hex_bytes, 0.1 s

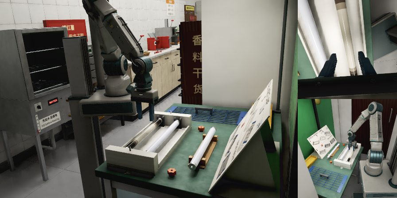R -39 379 1025, 0 100 -1, -86 0 52, 47. Base. Camera 485, -2 28 96, 100 7 0

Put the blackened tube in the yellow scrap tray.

81D80A84A7FF7F87B5935800800800
